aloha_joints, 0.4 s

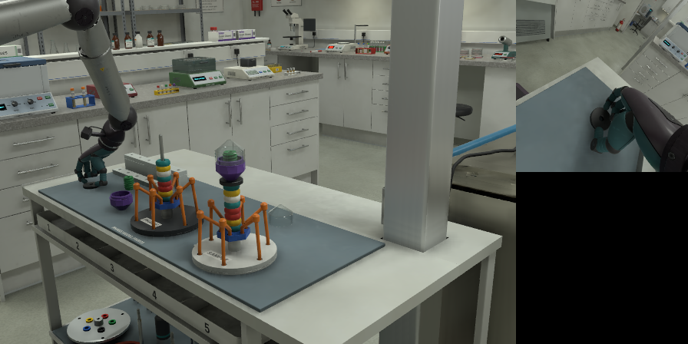R joints 10 80 27 77 11 42 -112, 490 171 9, -12 -3 -99, -24 97 0, 23, tips 17 20 107, 17 72 108, 6 43 68, -10 40 60, -21 40 54. Torso joints 900. Base. Camera -159 -1251 486, 64 71 -29, 73 -68 -3
[0.176, 1.390, 0.474, 1.348, 0.187, 0.729, -1.947, 0.24, 0.017, 0.020, 0.107, 0.017, 0.072, 0.108, 0.006, 0.043, 0.068, -0.010, 0.040, 0.060, -0.021, 0.040, 0.054, 0.900, 0.000, 0.000, 0.000]

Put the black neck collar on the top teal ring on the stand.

[0.263, 1.310, 0.476, 1.434, 0.195, 0.732, -1.953, 0.09, 0.017, 0.026, 0.105, 0.018, 0.065, 0.106, 0.006, 0.044, 0.064, -0.010, 0.041, 0.057, -0.021, 0.041, 0.052, 0.900, 0.000, 0.000, 0.000]
